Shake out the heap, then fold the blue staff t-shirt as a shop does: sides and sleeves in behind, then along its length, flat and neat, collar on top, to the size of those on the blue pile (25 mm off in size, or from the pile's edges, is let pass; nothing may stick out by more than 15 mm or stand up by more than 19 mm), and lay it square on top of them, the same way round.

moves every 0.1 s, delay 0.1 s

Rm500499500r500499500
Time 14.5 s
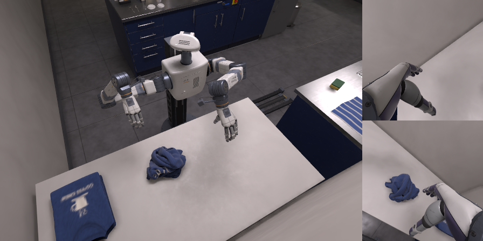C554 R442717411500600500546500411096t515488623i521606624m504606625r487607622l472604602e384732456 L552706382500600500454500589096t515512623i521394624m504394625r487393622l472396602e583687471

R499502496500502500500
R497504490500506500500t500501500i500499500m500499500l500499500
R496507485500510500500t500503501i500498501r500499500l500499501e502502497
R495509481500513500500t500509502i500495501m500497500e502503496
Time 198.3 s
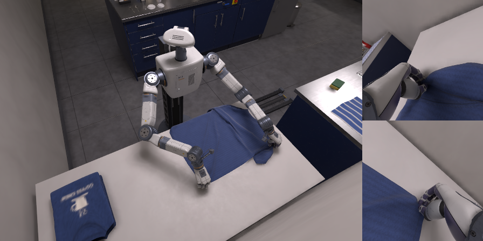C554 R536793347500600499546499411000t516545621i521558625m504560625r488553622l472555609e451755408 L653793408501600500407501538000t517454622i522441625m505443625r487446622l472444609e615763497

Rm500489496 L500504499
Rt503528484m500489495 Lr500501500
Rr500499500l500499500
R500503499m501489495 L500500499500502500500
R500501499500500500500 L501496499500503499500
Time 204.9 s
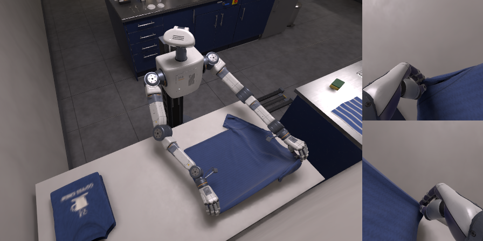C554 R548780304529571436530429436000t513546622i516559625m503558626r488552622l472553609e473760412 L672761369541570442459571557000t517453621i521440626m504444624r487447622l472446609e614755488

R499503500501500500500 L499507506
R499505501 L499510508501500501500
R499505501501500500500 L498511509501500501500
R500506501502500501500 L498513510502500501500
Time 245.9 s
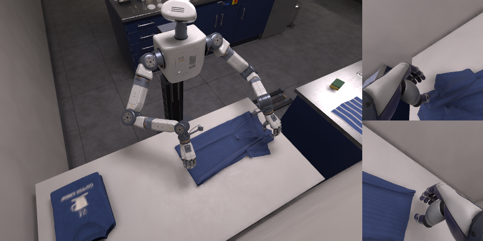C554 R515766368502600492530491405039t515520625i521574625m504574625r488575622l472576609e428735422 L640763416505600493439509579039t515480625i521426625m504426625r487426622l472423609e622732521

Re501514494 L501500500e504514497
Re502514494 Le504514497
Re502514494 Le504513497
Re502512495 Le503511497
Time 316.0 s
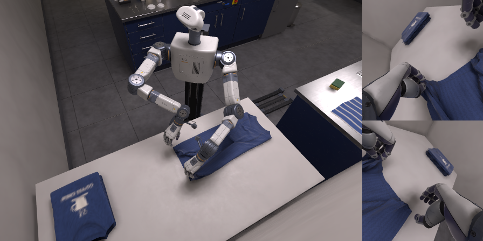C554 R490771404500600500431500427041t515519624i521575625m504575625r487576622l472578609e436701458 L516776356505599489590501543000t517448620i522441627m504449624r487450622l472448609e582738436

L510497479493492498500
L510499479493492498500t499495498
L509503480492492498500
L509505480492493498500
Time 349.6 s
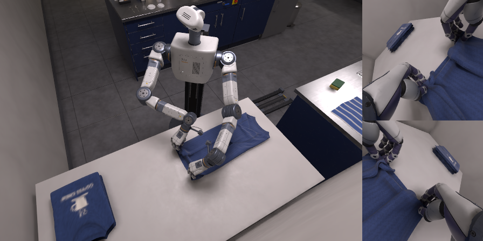C554 R500784401500600501431500427002t516543621i521559625m504559624r488558622l472559610e445728460 L522784360501600500599499517001t516459623i522443625m504442625r487447622l472445609e579738435

R500499500
Ri500494498m501498499r500499500l500499500
Rt500507497 Lt501490496i499509497m500504499r500501500l500501500
Lt501489496
hold
Lr500501500
R500500500
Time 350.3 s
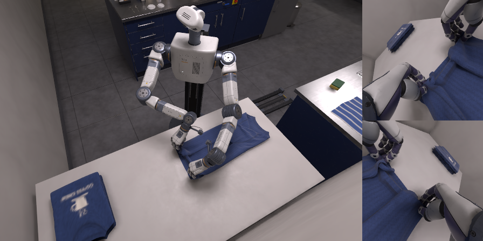C554 R500784401500600501431500427001t516543622i521559624m505559624r488556622l472558609e444727460 L522784360501600500599499517001t516459623i521444625m504443625r487448622l472446609e579737435

L499502500l501501500
L497506499
L496510499
L495510498
L495509498
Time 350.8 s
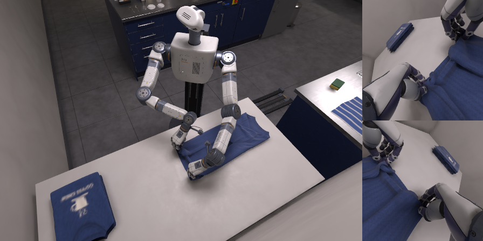C554 R500784401500600501431500427001t516543622i521559624m505559624r488556622l472558609e444727460 L521786360501600500599499517001t516459623i521444625m504443625r487448622l473447609e578737435

L496507498
L497506499500501501500
L498504499t500493498i500506498r500499500l499498500
L498502499t500501500i500500499m500499500r500494500l500495500
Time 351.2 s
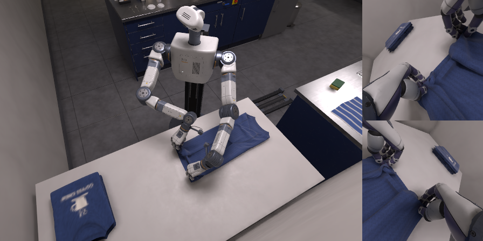C554 R500784401500600501431500427001t516543622i521559624m505559624r488556622l472558609e444727460 L519789359500600500599500516001t516459623i521444625m504443625r487448622l473447609e575737435

L498501499t499506501i500497500m500498500r500492500l501494500
L498501499t499509501i500494500m500495500r500492500l499491500
Lt500509501r500494500l500494500
L498500500t500507500i500494500m500494500r500494500l500493500
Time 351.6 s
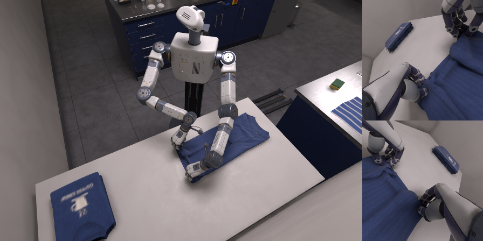C554 R500784401500600501431500427001t516543622i521559624m505559624r488556622l472558609e444727460 L519789359500600500599500516012t515466624i521439625m504439625r487440622l472438609e573736434

L499500500499499500500t500504500l500495500
L499500499t500505500i500495500m500495500r500494500l500494500
L499500499500498500500
Lt500505500i500495500m500495500r500494500l500494500
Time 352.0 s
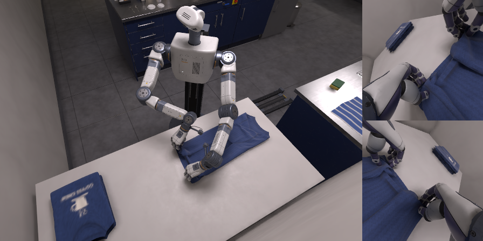C554 R500784401500600501431500427001t516543622i521559624m505559624r488556622l472558609e444727460 L518789359500600500599500517024t515473624i521434625m504433625r487433622l473431609e573736434

L498499499500498500500t500504500l500496500
L498499499500498500500i500497500
L498496499500497500500
L498493499500496500500t500501500i500499500m500499500l500499500
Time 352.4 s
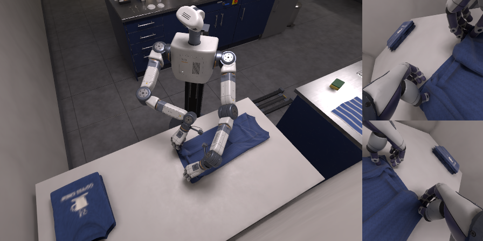C554 R500784401500600501431500427001t516543622i521559624m505559624r488556622l472558609e444727460 L518789358500600500598500520033t515477624i521429625m504429625r487428622l473427609e573736434

L498489498500496500500
L499487497500496500500t500501500r500499500
L499486496500496500500
L500488496500496500500
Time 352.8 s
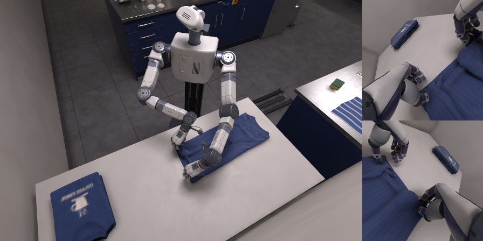C554 R500784401500600501431500427001t516543622i521559624m505559624r488556622l472558609e444727460 L517784357500600500597500525034t515478624i521429625m504429625r487428622l473426609e574736434

L502491496500495500500
L505493496500494500500
L507495496500494500500
L508495495500495500500
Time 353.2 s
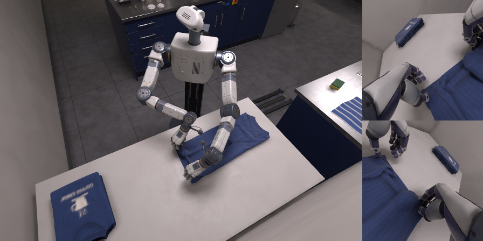C554 R500784401500600501431500427001t516543622i521559624m505559624r488556622l472558609e444727460 L518781356500600500595500532035t515478624i521428625m504429625r487427622l473426609e576736434

L511497494500495500500
L511497494500495500500
L507499497
L502500499
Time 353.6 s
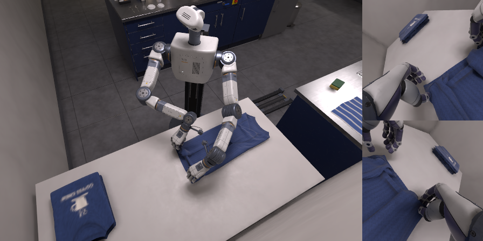C554 R500784401500600501431500427001t516543622i521559624m505559624r488556622l472558609e444727460 L522779354500600500592500539035t515478624i521428625m504429625r487427622l473426609e579736434

hold
hold
L500501500500499500500
L500507499
L500514498
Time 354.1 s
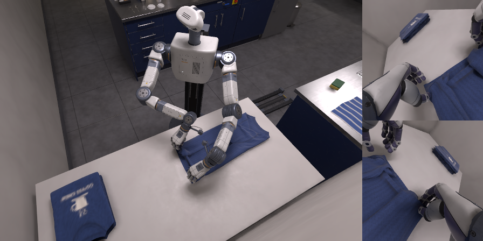C554 R500784401500600501431500427001t516543622i521559624m505559624r488556622l472558609e444727460 L522780354500600500592500540035t515478624i521428625m504429625r487427622l473426609e579736434

L499519498500499499500
L499521498
L500520498500498500500
L500517498
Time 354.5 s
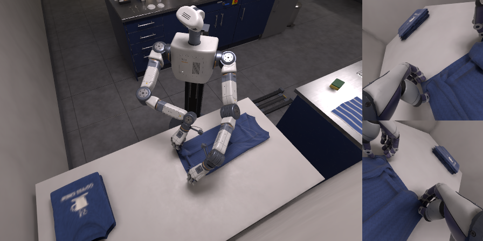C554 R500784401500600501431500427001t516543622i521559624m505559624r488556622l472558609e444727460 L522787353501600500591499541035t515478624i521428625m504429625r487427622l473426609e577737435

L500510499
L499504499
hold
hold
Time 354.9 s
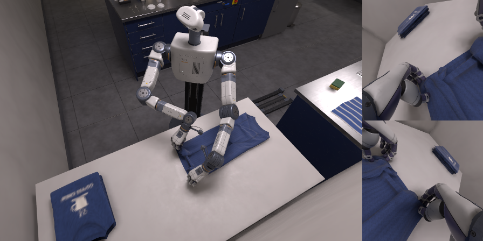C554 R500784401500600501431500427001t516543622i521559624m505559624r488556622l472558609e444727460 L522791352500600500591500542035t515478624i521428625m504429625r487427622l473426609e575737435

hold
L501500500
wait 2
L500501500
L500502500
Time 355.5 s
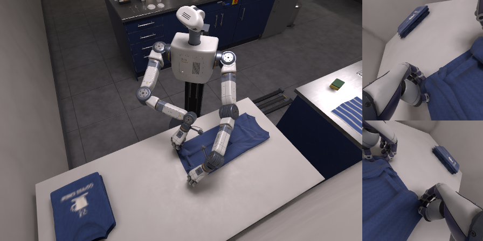C554 R500784401500600501431500427001t516543622i521559624m505559624r488556622l472558609e444727460 L522791352500600500591500542035t515478624i521428625m504429625r487427622l473426609e575737435

L500503500
L500504500
L500504500
L499504500
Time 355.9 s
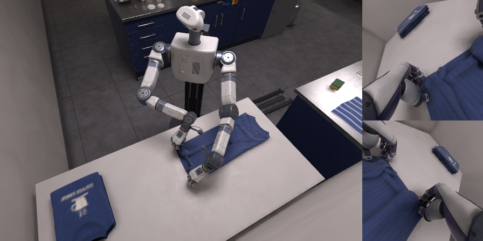C554 R500784401500600501431500427001t516543622i521559624m505559624r488556622l472558609e444727460 L522792352500600500591500542035t515478624i521428625m504429625r487427622l473426609e575738435

L499503500
L500503500
L500504500i500499500
Lr500504500l500503500
Lt501495500i500502500m501501500r500506500l500505500
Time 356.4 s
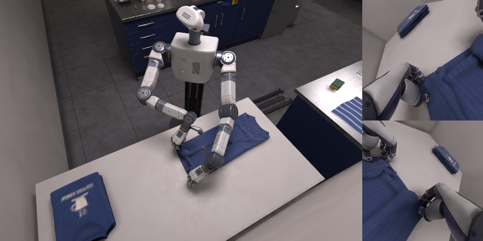C554 R500784402500600501431500427001t516543622i521559624m505559624r488556622l472558609e444727460 L522793352500600500591500542035t515478624i521429625m504429625r487427622l473426609e574737435

Lt501489498i500505499m501502499
Lt501485497i500507499m500503499
L500504501i500506499m500503500r500502500l500502500
Lt501492498i500504499m500503500r500502500l500503500
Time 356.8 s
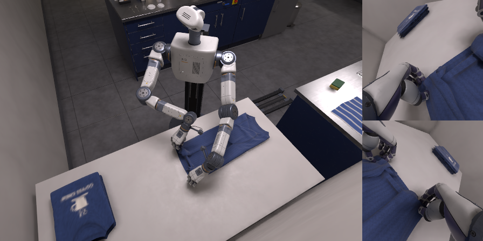C554 R500784401500600501431500427001t516543622i521559624m505559624r488556622l472558609e444727460 L522793352500600500591500542023t515470623i521433624m504431624r487433622l472431609e574737435

Lt501495499i500504499m500503500r500503500l500503500
L501504500t500498500i500503500r500503500l500503500
Lt500500501
Lt500503501i500500501r500502500l500502500
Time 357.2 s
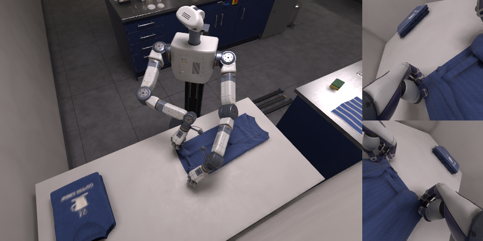C554 R500784401500600501431500427001t516543622i521559624m505559624r488556622l472558609e444727460 L522793352500600500591500542012t516463621i521438624m504435624r487436622l472434610e574738435

Lt500501501i500501501m500501501r500502500l500502500
Li500501500r500502500l500502500
L501505501t500498500i500502500m500502501r500502500l500502500
Lt500493498i500504499m500503500r500502500l500502500
Lm500503500
Lt500493498i500504499m500503500r500502500l500502500
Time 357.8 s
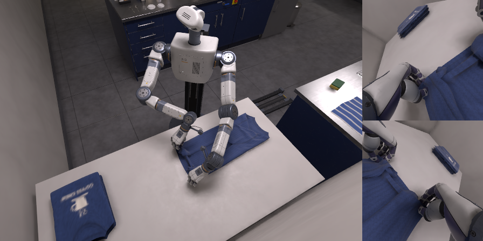C554 R500784402500600501431500427001t516543622i521559624m505559624r488556622l472558609e444727460 L522793352499600500591501542009t516463622i521440624m504438624r487440622l472438609e574738435

L501504500
Li499503500r500502500l500502500
Lt501496499m500501500
L501505500t501495499i500503499r500502500l500502500
Li500504499m500501500
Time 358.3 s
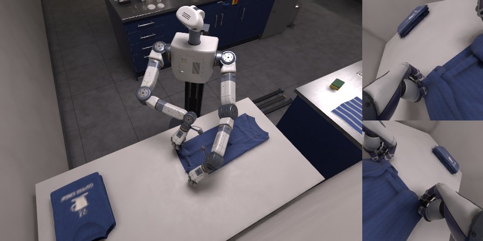C554 R500784402500600501431500427001t516543622i521559624m505559624r488556622l472558609e444727460 L522793352500600500591501542002t516459622i521443624m504441624r487443622l472441609e574738435

Lt501494498m500501500
L501504501m500501500r500501500
Lm500501500l500501500
Lr500501500
L501505500i500505499m500501500
hold
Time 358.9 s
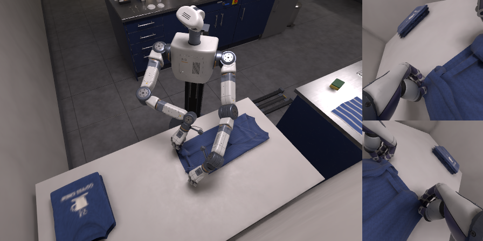C554 R500784401500600501431500427001t516543622i521559624m505559624r488556622l472558609e444727460 L522793352500600500591501542001t516459622i521443624m504442624r487444622l472443609e574738435

Lm500501500
Lt501493498m500502500r500501500l500501500
hold
R500499499 L502503501t501492497i500505498
R500497500 L502499501t501491497i500506498m500502499r500501500l500501500
R501495501 L503494501
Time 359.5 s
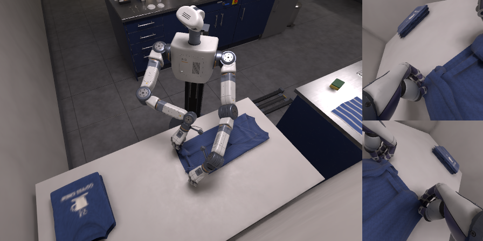C554 R500783402500600501431500427001t516543622i521559624m505559624r488556622l472558609e444727460 L522793352500600500591501542001t516459622i521443624m504443624r487445622l472444609e574738435

R501494502 L503488501i499506498
R501493502 L503483500
R501492502e498493499 L503482500501501499500r500501500
R501491503 L503481500
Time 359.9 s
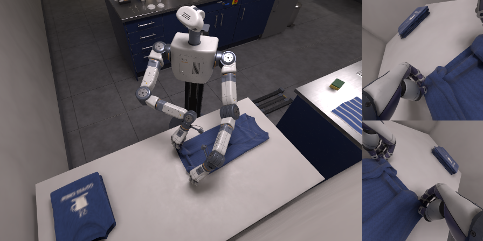C554 R500781402500600501431500427001t516543622i521559624m505559624r488556622l472558609e444726460 L523789352500600500591500542000t516458622i521443624m504443624r487446622l472445609e576738435

R501492503 L504482499i500507498
R501492503 L505483499
R501492502 L505483498t501491497
R501493502 L505485498
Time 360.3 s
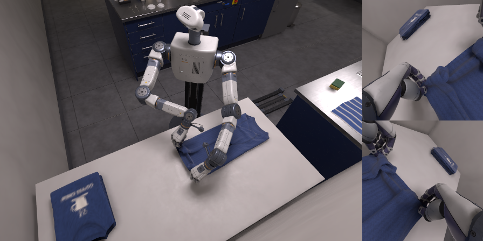C554 R500778403500600501431500427001t516543622i521559624m505559624r488556622l472558609e444724459 L525782352501600501591499541000t516458622i521443625m504443624r487447622l472445609e578735434

R500494502 L504487498m500503500l501501500
R500496502 L503491499m500503499
R500498501 L501496499i499507498r500501500l500501500
Lt501490497m500503499
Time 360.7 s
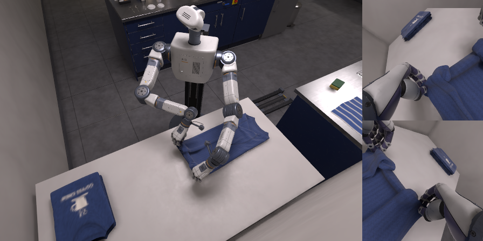C554 R501775404500600500431500427001t516543622i521559624m505559624r488556622l472558609e443723459 L526776352501600501591499541000t516458623i521443625m504444625r487447622l473445609e580733433

Lt501490496
Li500508497m500503499l500501500
Lt501489496m500504499r500501500
hold
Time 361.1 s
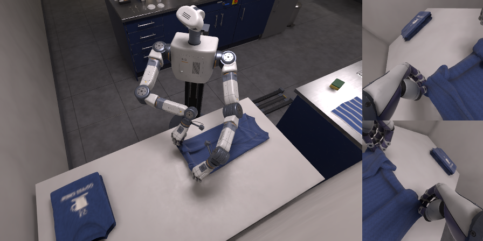C554 R501775404500600501431500427001t516543622i521559624m505559624r488556622l472558609e443723459 L526776351501600501591499541000t516458623i521444625m504444625r487448622l472446609e579733433

hold
Li499508497l500501500
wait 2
R502493502499500500500 L502493502
R504486503 L505485503499500501500
R506480505 L508479504
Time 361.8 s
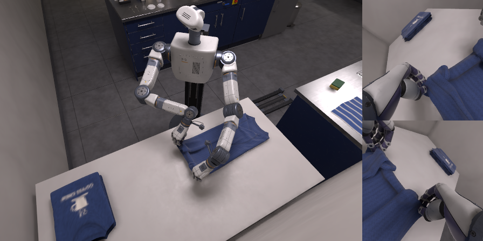C554 R501774404500600500431500427001t516543622i521559624m505559624r488556622l472558609e443723459 L527775352501600501591499541000t516458623i521444625m504445625r487449622l472447609e580733433

R508477506499500501500e502487496 L509477506499500502500
R509474507e504481494 L510474507
R511474508499500501500e505474493 L511473508499499502500
R512475509499500501500e506470493 L513473509
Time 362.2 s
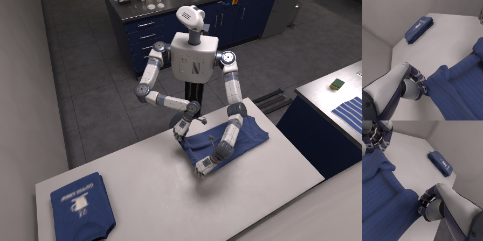C554 R504765407499600499431499427001t516543622i521559624m505559624r488556622l472558609e444718457 L530766354499600499591501541000t516458623i521444625m504445625r487449622l472447609e586734434

R513475510e509468493 L514474510500500502500
R514477510499500501500e511470494 L514477511
R514479509499500502500e513473495 L514478510500500502500
R512483508e511475496 L513482509499500501500
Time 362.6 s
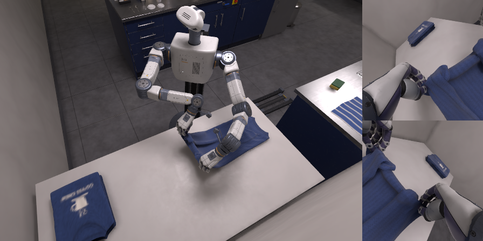C554 R509755411498600497431496427001t516543622i521559624m505559624r488556622l472558609e448706455 L536755359496600498591504542000t516458623i521444625m504445625r487449622l472447609e594734435

R510486507e510475498 L511485508
R506492505e506483499 L506492505500500501500
R503497502500500500500 L502497502
R500500500
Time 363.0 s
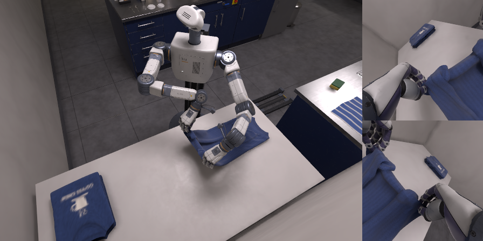C554 R513750414497600496431495428001t516543622i521559624m505559624r488556622l472558609e451697454 L539750361495600497591506542000t516458623i521444625m504445625r487449622l472447609e599733437

hold
hold
hold
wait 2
B497504500
